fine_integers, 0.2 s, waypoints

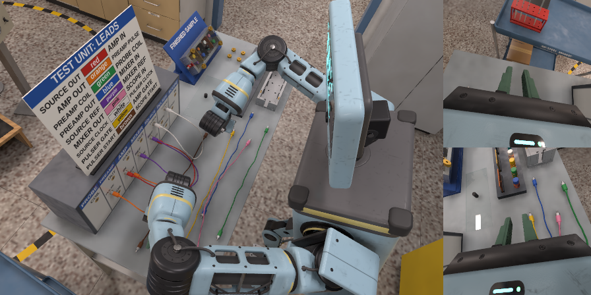R 450 -241 966, -1 -72 -70, -100 1 0, 22. L 455 313 963, 0 72 -70, 100 -1 0, 22. Base. Camera 256 506 1895, 14 -55 -82, -92 -38 10
45010,-24065,96592,17428,-17566,7328,2234,45549,31271,96308,-17578,-17446,-7393,2167,0,0,0

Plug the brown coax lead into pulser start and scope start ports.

48694,-23441,96029,17457,-17474,7466,34,49446,32589,95680,-17596,-17440,-7427,0,-7,-4,-1
